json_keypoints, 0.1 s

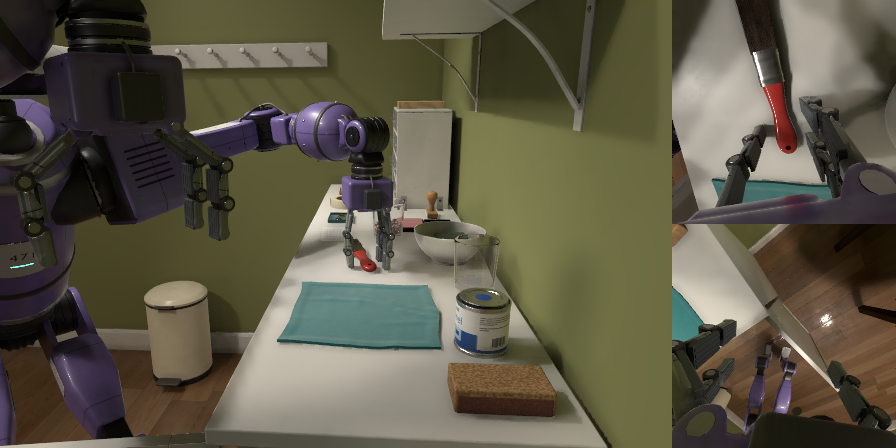R 614 27 215, 0 0 -100, 0 -100 0, 128. L 354 567 22, 0 0 -100, 50 86 0, 55. Camera 1061 -112 348, -74 62 -25, 65 76 -1
{"right": {"points": [614.0, 26.8, 335.4, 614.3, 101.0, 215.5, 614.2, -46.9, 215.2]}, "left": {"points": [353.9, 567.4, 141.8, 373.1, 599.6, 21.9, 335.4, 535.1, 21.8]}}

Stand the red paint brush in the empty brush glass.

{"left": {"points": [353.7, 567.4, 142.0, 363.6, 583.7, 22.0, 344.6, 551.1, 22.0]}}
